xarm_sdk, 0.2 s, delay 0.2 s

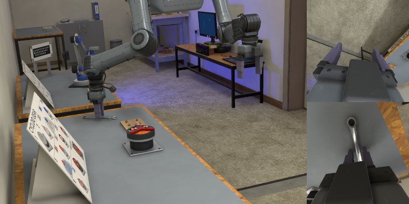R -9 -457 871, 1 0 -100, -71 71 0, 30. L 539 -5 1080, 0 0 -100, 0 -100 0, 94. Base. Camera 1768 -1245 1488, -82 50 -28, 54 84 -7
right.set_servo_cartesian([-9.0, -457.1, 870.7, -179.7, 0.3, -135.0])
right.set_gripper_position(270)
left.set_servo_cartesian([539.0, -4.6, 1080.3, 180.0, 0.0, 0.0])
left.set_gripper_position(850)
base.move(0.0, 0.0, 0.0)

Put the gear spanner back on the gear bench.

right.set_servo_cartesian([-9.2, -457.9, 922.7, -179.7, 0.4, -135.0])
left.set_servo_cartesian([539.0, -4.4, 1080.2, 180.0, 0.0, 0.0])
base.move(-0.1, 0.1, 0.0)
